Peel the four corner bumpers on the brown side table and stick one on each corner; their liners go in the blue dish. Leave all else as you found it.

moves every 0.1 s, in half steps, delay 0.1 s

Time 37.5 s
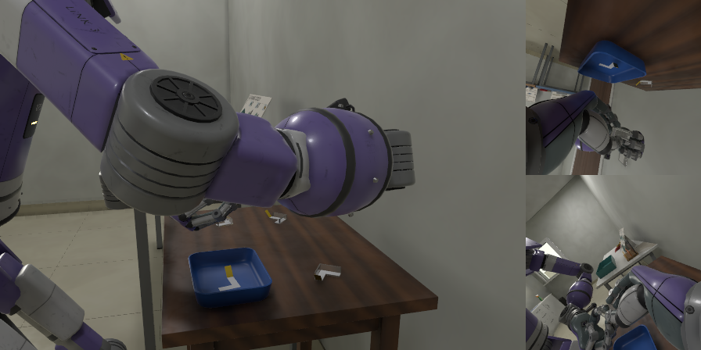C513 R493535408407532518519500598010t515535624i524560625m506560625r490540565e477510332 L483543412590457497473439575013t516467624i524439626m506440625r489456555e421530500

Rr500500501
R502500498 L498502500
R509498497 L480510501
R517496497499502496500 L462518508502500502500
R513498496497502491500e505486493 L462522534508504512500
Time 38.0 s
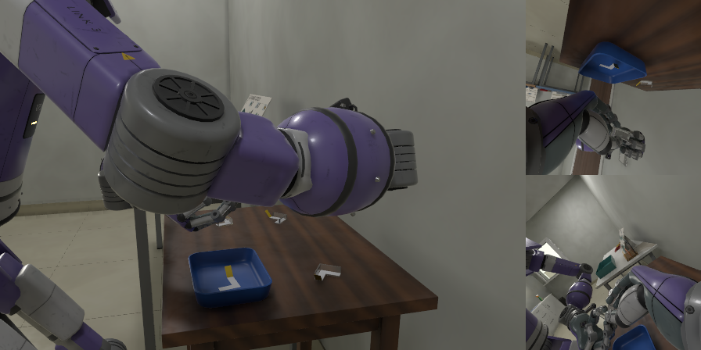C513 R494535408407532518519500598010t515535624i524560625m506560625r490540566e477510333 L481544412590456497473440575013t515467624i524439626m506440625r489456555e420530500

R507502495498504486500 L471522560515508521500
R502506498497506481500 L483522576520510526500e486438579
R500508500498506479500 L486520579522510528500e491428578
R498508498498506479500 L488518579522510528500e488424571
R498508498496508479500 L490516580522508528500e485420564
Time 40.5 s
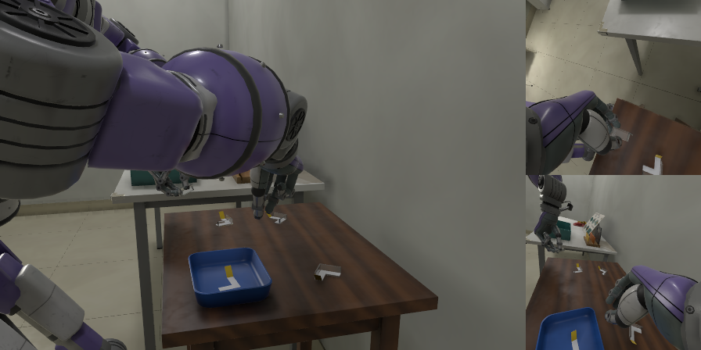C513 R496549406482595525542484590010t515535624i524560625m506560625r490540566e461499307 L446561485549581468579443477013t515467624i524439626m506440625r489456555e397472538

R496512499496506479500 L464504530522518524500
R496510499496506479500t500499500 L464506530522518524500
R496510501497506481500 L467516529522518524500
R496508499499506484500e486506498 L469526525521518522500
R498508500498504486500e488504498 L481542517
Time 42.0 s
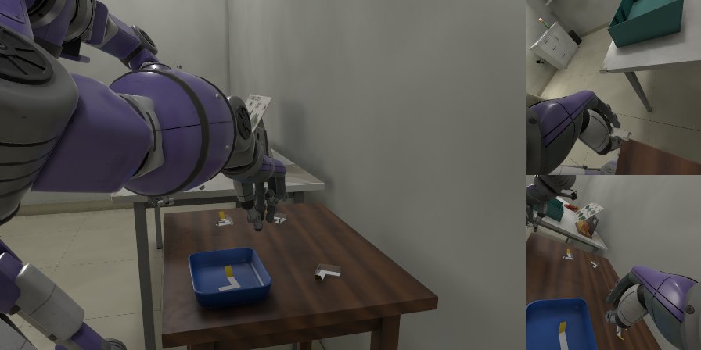C513 R495553406511597521543477587011t514534624i524560625m506560625r490540566e455502305 L432572496519597484582476448013t515467624i524439626m505441625r489456555e410477537

L502532498
L505528497
L509516493
L514506490
L516502491
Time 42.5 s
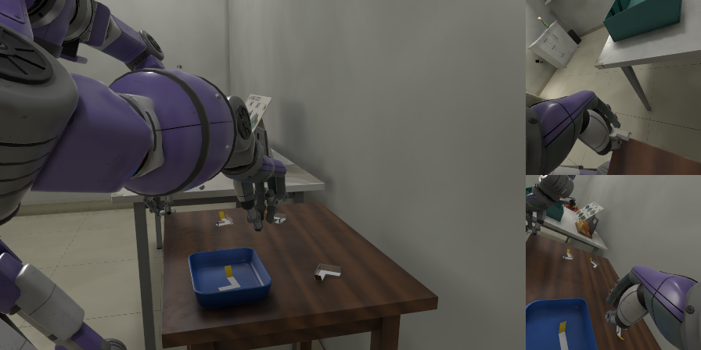C513 R495553406511597521543477587011t514534624i524560625m506560625r490540566e455502305 L434578495518597484582476448012t515467624i523439626m505441625r489456555e415480535

L516504491
L513504494
Lt501491498m501508497
L509504495
hold
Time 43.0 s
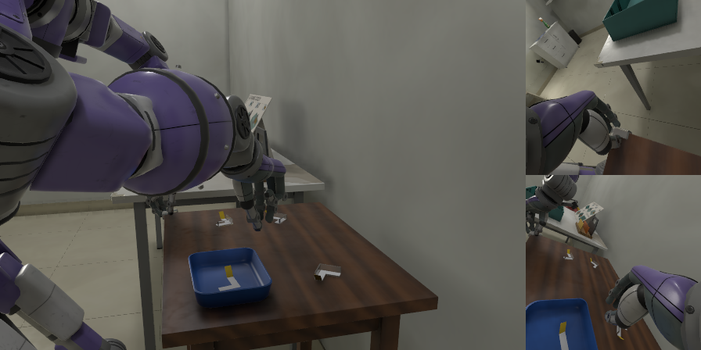C513 R495553406511597521543477587011t514534624i524560625m506560625r490540566e455502305 L435578493518597484582476448012t515465623i524437626m506439625r489456555e418481535

Lt500494499i499508498m500506498
L511504496t500498499i499503499m500502499
L513504496t500501500i499500500m499500500
Lt500502500i499499500m500499500
Lt500503500i500499500m500499500
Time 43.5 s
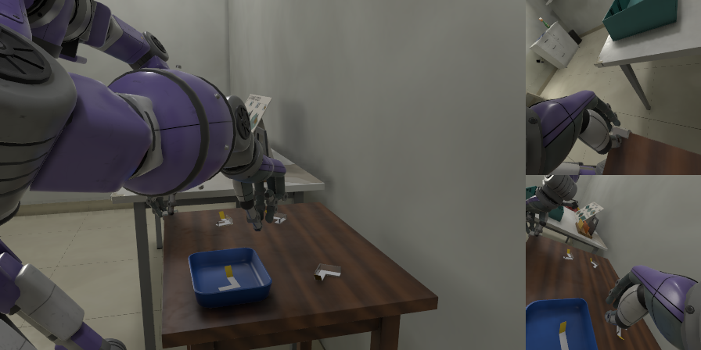C513 R495553406511597521543477587011t514534624i524560625m506560625r490540566e455502305 L436578493518597484582476448014t516465623i524435626m506437626r489456555e418481534

L502500500t500504500i500499499m500499499
L493494505t500504500m500499499
L482494513t500502500i499500499
L475498518i499499500r500501501
L480502513t500502501r500502505
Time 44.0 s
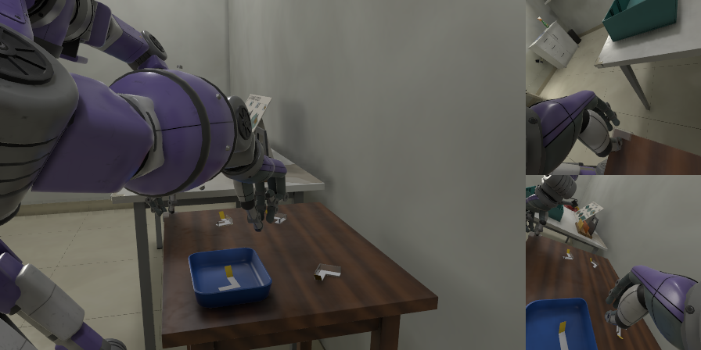C513 R496553405511597521543477587011t514534624i524560625m506560625r490540566e455502305 L435577494519597484582476448020t515469623i524433626m506434625r489456555e416480535

L487504506i500501500m501500500
L493512503t500502501r501501505
L498518502t500501500r501501505
L500522502t500501500
L500524500r500501503
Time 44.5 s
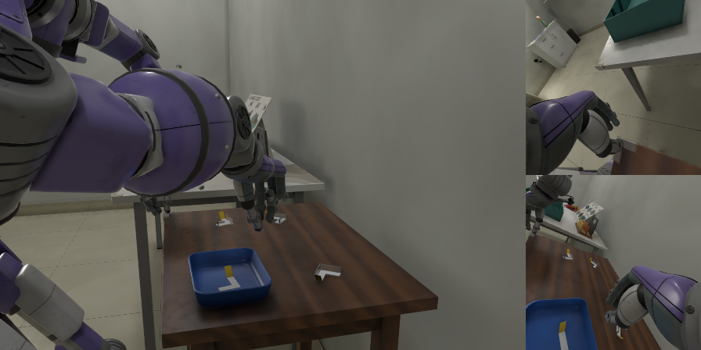C513 R495553405511597521543476587011t514534624i524560625m506560625r490540566e455502305 L432578496520597484582475448023t515472624i524434626m507434625r490459562e412479536

L500524500t500500501
hold
Lt500499502
hold
hold
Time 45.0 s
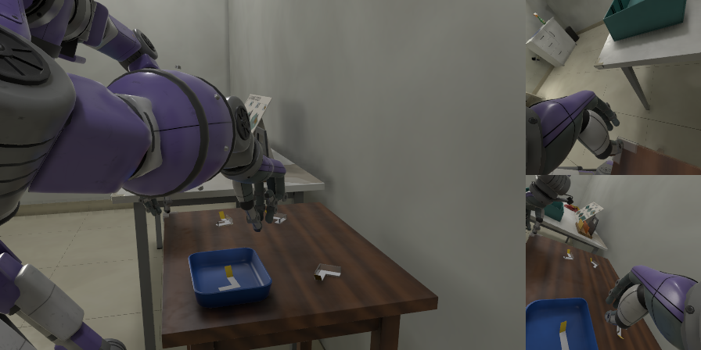C513 R495553405511597521543476587011t514534624i524560625m506560625r490540566e455502305 L431578496521596483581473448025t515473624i524434626m507434625r490460565e411479536

Lt499498501
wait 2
L502516498
L502504498
L502486500
L500466500
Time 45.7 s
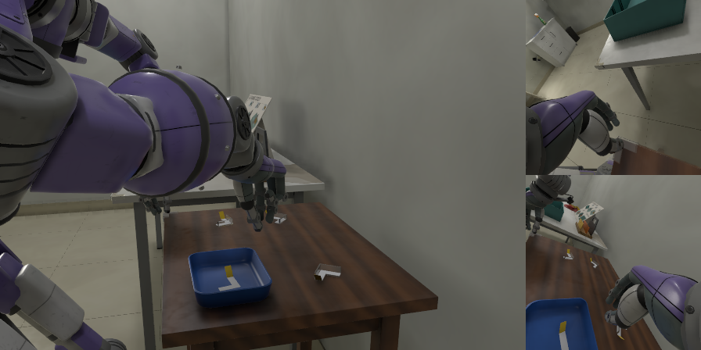C513 R495553406511597521543477587011t514534624i524560625m506560625r490540566e455502305 L432577496520596483582474448023t515471625i524434626m507434625r490460565e411479536

L500452498t500501500
L500452500r500500501
L500472500
L500490500
hold
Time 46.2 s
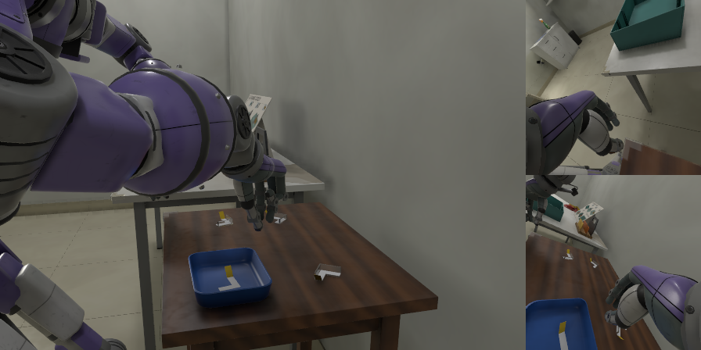C513 R495553405511597521543477587011t514534624i524560625m506560625r490540566e455502305 L431568496519597484582475448023t515472625i524434626m507434625r490460566e406475537

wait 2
Rt500495501i500507502m500497497
Rt500482503i498522504m499486485
Rt500466501i496535501m499482467
Rt501462498i493536496m499489459
Rt501471496i495524495m500498468
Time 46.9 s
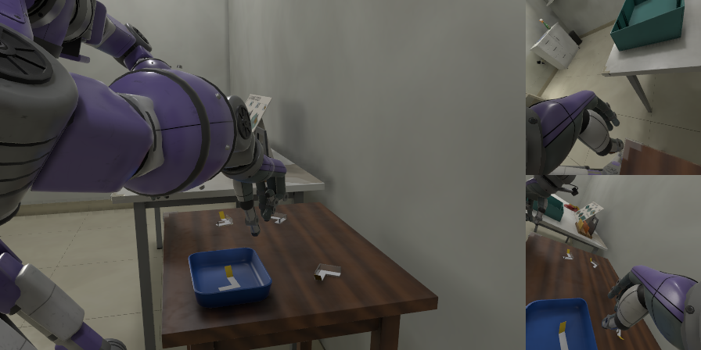C513 R495553405511597521543477587032t514516627i522581629m505546608r490540566e455502305 L431568496519597484582476448024t515472625i524434626m507434625r490460566e406475537

Ri495512497m501501483
Rm501500493
Rm501500497
R500500500500500502500t500502501i500498501 Lt500495499i500504500m500503500
R502496498501504508500t500508501i500493501 L505490497500496500500i500506500m500505500
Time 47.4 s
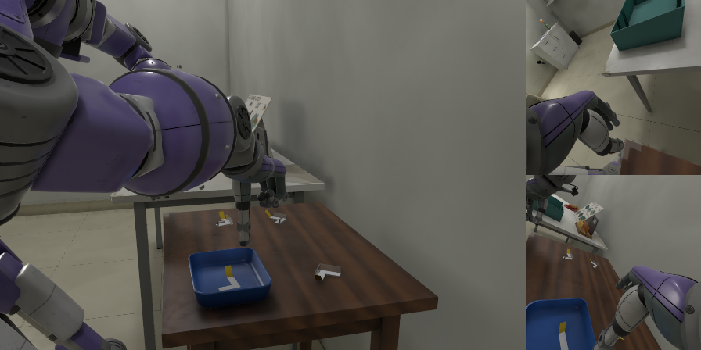C513 R495553406511597521543477587071t515488623i515604624m506543575r490540566e455502305 L431568496519597484582476448024t515472625i524434626m507434625r490460566e406475537

R506492499501510516500t500511501i500488501 L510482492498492502500
R511488498500514524500t500513501i500487500 L517482485497488504500t501496499i500502499m500501499
R510486500501514531500i500489500 L526490478497482506500t500499500i500501500m500501500
R511486498500516533500t500505499i500489500 L533494473495478507500t501498499i500502499m500502499
R511484498500518535500t500503498i500488500 L536494470495474507500t501494498i499505499m499504499r500500498
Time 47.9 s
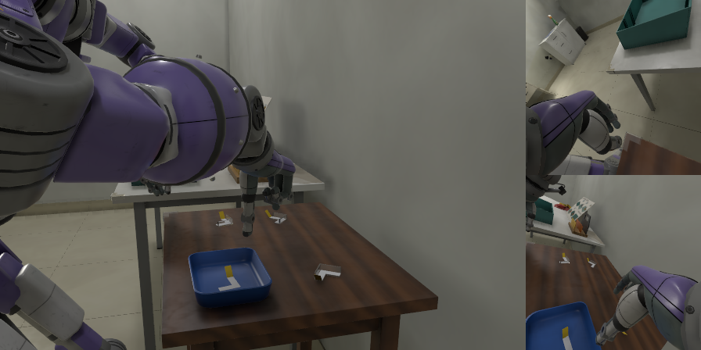C513 R496551405496598521554485583048t515503626i515588625m506544574r490540566e457501306 L435564493518597484587477456013t515466624i524439625m507438625r490460566e410475537

R511484498500518535500t500508499i500488500 L536494470494474509500t500501500i501500500m500501500r500500501
R511486498500518535500t500511500i500488500 L536494468492474509500t500499500i500501500r500500499
R511486498500518535500t500512500i500488500 L536494468493474507500t500495499i500502499m500502499r500500498e545500487
R511486498502518535500t500511500i500488500 L536496468495474507500t501489497i499505498m500504498r500500497
R511486496502518535500t500510500i501489500 L538496468495474507500t500504502i500497501m500499501r500500501
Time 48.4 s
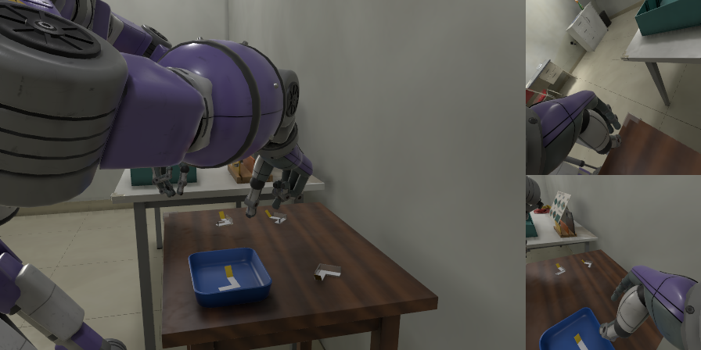C513 R498546405469592524569504572028t515514625i515570626m506544574r490540566e462501309 L444563485514597483596482479007t515463623i523442625m506441624r490460565e422476534

R511486496500518535500t500510500i500494500 L536496468494472509500r500500503
R511486498500516535500t500511500i500496500 L536496470492472509500
R511488498500516535500t500511500 L536496470493474507500r500500501
R509488495500518535500t500502499i501495499 L536496470495474507500
R509488495500518535500t500505498i501492497m500500498r500500498 L536496470495474507500
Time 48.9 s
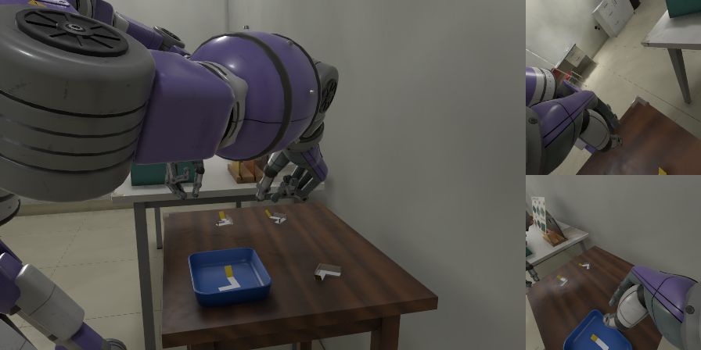C513 R500542404446578532575527561006t515530625i516559626m506544574r490540566e466501312 L454562476511597481599489505012t515467625i523440625m506440625r490460566e431478531

R509488495500518535500t500504500i500501500m499500500r500500501 L536496470495474507500
R509490497500518533500t500504500i500499500m500499500r500501500 L536496470495474507500
R509490497500518533500t501507498i501495498m500500498r500501498 L536498468493474507500
R509492495498520532500t500500501i500502501m500500501r500500501 L536498468493474507500e523506486
R509494495497522532500t499499501i499505501m500500501r500499501 L534500469494474509500e523504486
